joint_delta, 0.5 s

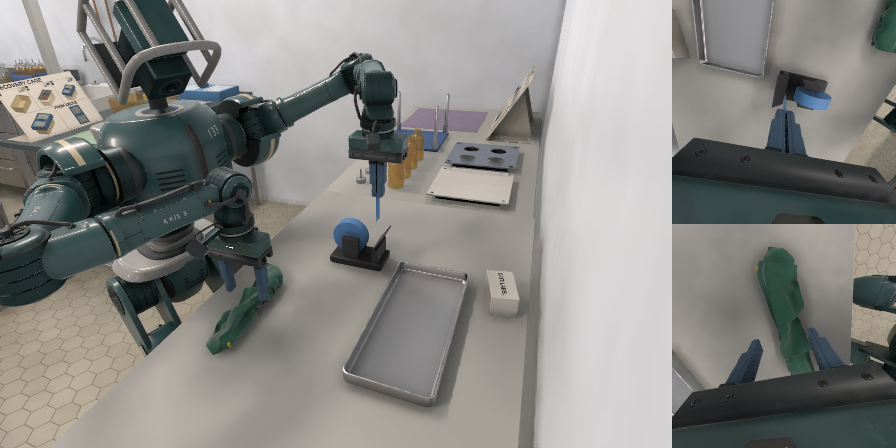R joints 94 35 -89 119 94 -92 -21, 362 -92 949, 0 0 -100, -96 -26 0, 64. L joints 122 44 -107 97 -67 93 -24, 459 209 1062, 0 0 -100, -96 -26 0, 2. Torso joints 354. Base. Camera 933 -485 1440, -57 67 -48, 77 63 -5

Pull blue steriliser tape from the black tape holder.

R538497539490556461501527 L500500500500500500500501
